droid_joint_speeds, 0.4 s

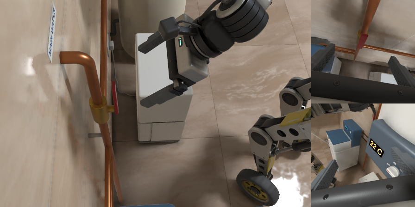R joints 70 35 -27 93 -57 89 -57, 423 -89 1250, -16 92 -36, 89 29 35, 110. L joints 109 -10 82 117 107 74 -69, 356 567 1140, 48 47 -74, 70 -71 1, 110. Torso joints 430. Camera 134 829 1677, 28 -37 -89, -75 -66 4

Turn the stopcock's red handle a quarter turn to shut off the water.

[0.00, 0.00, 0.00, 0.00, 0.00, 0.00, 0.00, 0.00, -0.03, 0.01, 0.02, -0.05, -0.01, -0.02, 0.05, 0.00, 0.000]
